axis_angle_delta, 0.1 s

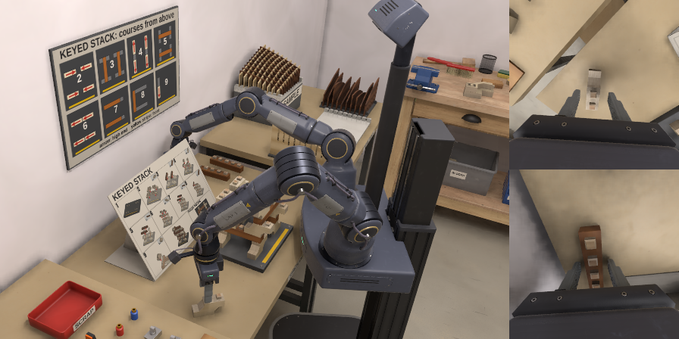R 647 -346 18, 11 21 -97, -90 44 0, 50. L 463 286 83, 0 0 -100, 31 -95 0, 52. Base. Camera 370 1317 1105, -2 -86 -52, -100 -2 6

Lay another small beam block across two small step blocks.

right position: 0.0 0.0 0.0; rotation: -0.24 -0.94 0.23 0.1; gripper: 1.0
left position: 0.0 0.0 0.0
base: 0.0 0.0 0.0
